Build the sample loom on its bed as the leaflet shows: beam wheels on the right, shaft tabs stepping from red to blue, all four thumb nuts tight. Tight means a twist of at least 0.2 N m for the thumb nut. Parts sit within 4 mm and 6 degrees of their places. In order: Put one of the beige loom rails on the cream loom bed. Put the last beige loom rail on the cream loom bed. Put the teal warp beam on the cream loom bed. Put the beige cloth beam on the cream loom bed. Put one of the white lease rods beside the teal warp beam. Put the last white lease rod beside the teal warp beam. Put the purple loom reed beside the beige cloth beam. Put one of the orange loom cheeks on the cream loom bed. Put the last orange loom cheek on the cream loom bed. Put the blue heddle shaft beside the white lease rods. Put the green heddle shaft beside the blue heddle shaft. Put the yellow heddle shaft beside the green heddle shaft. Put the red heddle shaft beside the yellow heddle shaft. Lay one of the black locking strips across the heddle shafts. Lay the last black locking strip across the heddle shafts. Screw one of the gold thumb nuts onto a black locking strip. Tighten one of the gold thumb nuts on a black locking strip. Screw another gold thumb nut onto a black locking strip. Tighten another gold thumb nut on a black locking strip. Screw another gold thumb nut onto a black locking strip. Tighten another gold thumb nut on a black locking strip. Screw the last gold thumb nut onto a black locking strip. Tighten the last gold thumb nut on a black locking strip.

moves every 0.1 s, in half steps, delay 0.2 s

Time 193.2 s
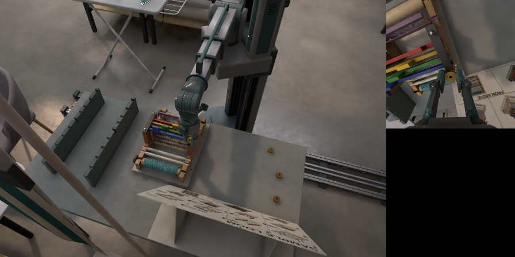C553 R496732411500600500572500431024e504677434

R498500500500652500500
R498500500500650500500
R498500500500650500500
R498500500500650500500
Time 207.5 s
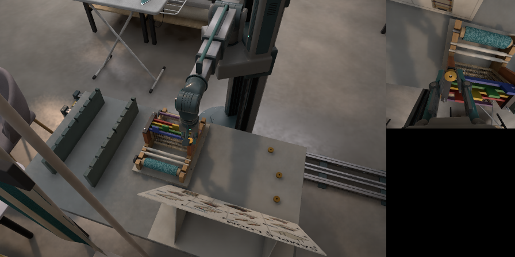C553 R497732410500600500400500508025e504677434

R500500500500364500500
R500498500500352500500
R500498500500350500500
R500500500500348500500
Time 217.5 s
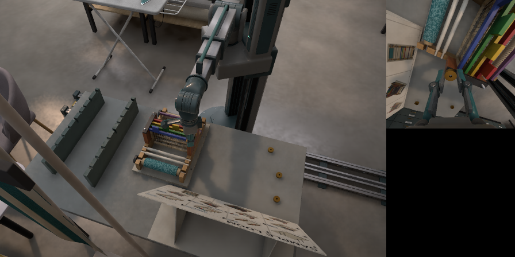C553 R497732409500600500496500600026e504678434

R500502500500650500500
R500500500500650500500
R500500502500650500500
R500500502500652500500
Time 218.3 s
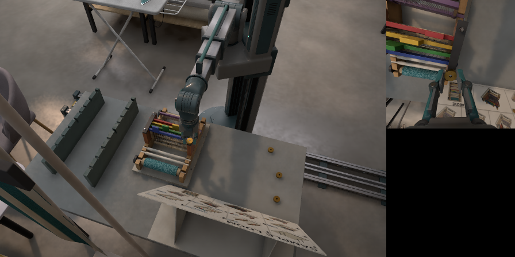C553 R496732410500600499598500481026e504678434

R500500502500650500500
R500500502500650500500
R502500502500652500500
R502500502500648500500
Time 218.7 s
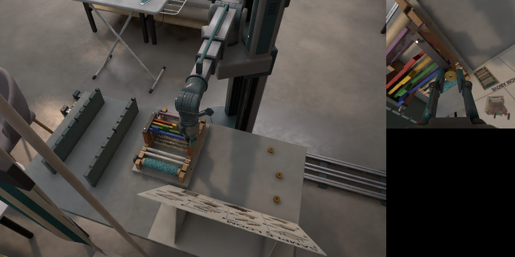C553 R496732411499600500547500412026e504678434

R500500500500620500500
R500500500500586500500
R500500500500490500500
hold
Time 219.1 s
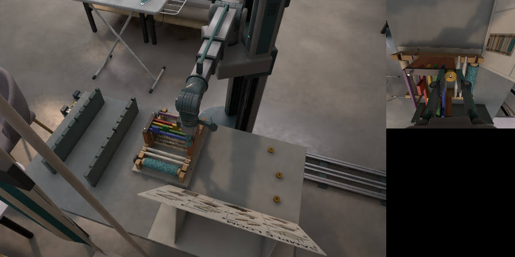C553 R497733411499600500470500405024e504678434

hold
hold
hold
R500500500500508500500
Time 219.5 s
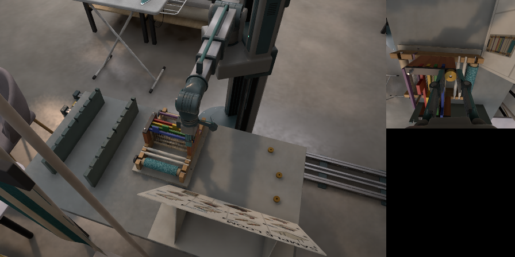C553 R497733411499600500478500402024e504678434

R500500500500520500500
R500500500500532500500
R500500500500536500500
R500500500500538500500
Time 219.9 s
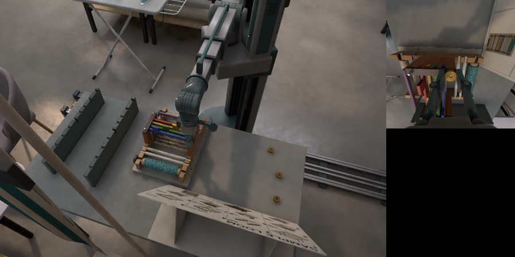C553 R497733411499600500473500404024e504678434

R500500500500536500500
R500500500500526500500
R500500500500516500500
hold
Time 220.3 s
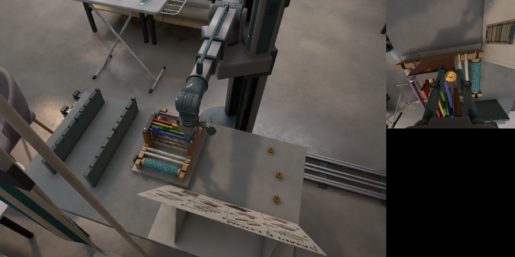C553 R497733411499600501455500411024e504678434

hold
hold
R500500500500504500514
R500500500500504500511
hold
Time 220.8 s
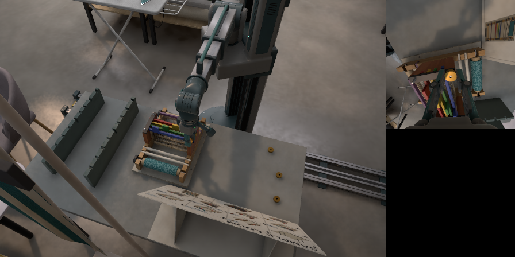C553 R497733410499600501452500412024e504678433

hold
R502490500
R502472502
R519464504500488500500
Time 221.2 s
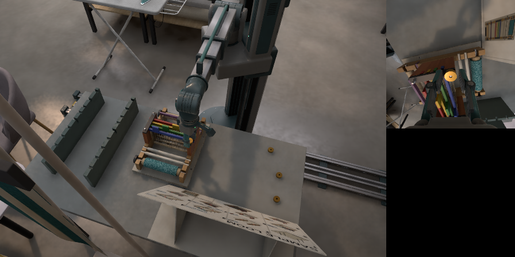C553 R497733411499600501451500413036e504678433

R547466507500470500500
R580484509500450500500
R602508510500438500500
R612526511500430500500
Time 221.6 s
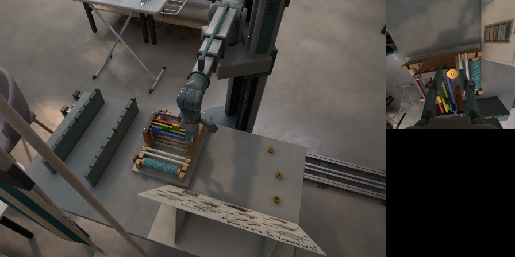C553 R500728411499600500456500410036e507674434

R614534513500426500500
R610536514500424498500
R606536514500422498500
R604536514500422498500
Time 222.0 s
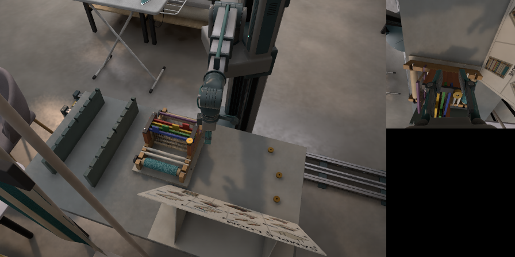C553 R518730413499600500495500400036e522676437

R605538516500422500500
R607536518500422500500
R609536516500422500500
R610536514502422498500
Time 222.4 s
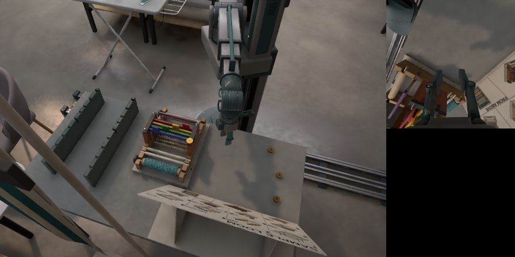C553 R536737416499600500540500408036e538681440

R610538514502422498500
R610536514500422498500
R610536516500422498500
R611536517500424500500
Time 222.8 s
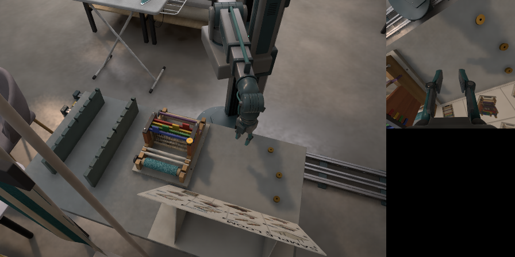C553 R555743418499600500577501437036e554687442

R614538515500426500500
R610544516500428500500
R601552517502428498500
R578556515502438498500
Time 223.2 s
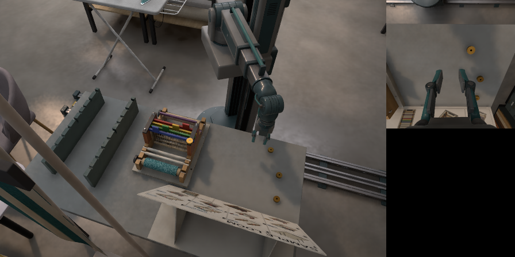C553 R574749421499600499597501478036e570692445

R551558510500456498500
R527546505500476498500
R510530503
hold
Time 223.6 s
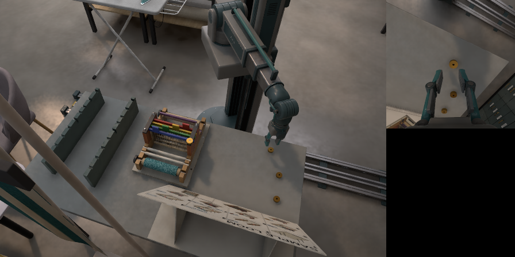C553 R588759423499600500599501515036e582700447

R502504500500500500500
hold
hold
hold
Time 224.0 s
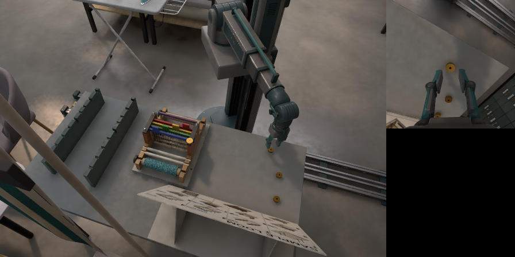C553 R590763423500600500598500520036e583703447

R498512498
R498526498
R498540498
R500544498
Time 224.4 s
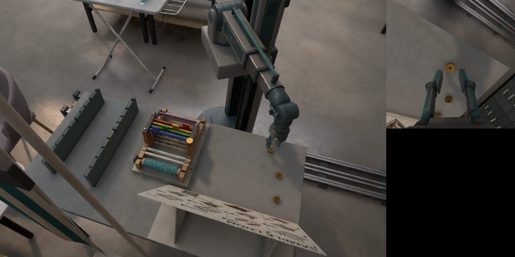C553 R590764423500600500598500519036e583703447

R502540498
R500532498
R500520500
hold
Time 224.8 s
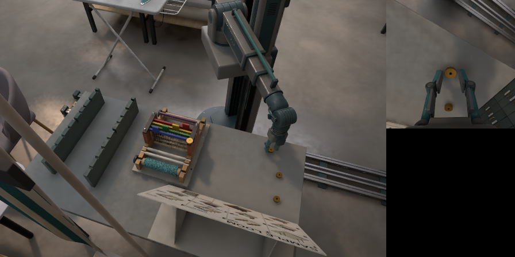C553 R590771423500600500598500519036e583709446

hold
hold
R500500500500500500464
hold
hold
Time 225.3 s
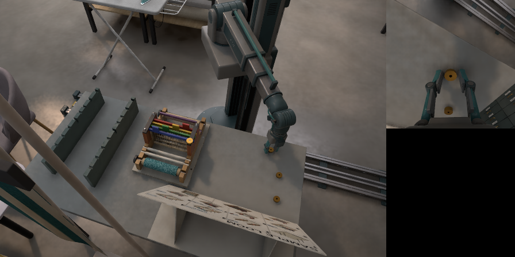C553 R590773423500600500598500519036e583711446

hold
hold
hold
R500496500
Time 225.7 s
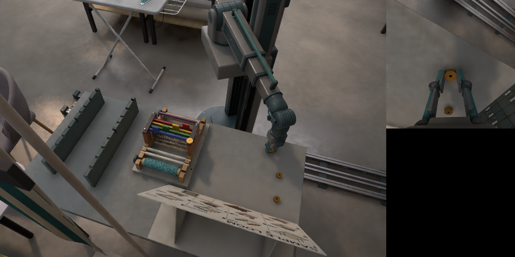C553 R590773423500600500598500519025e583711446

R498482500
R494462501500496500500
R478434503500486500500
R460414505500472500500
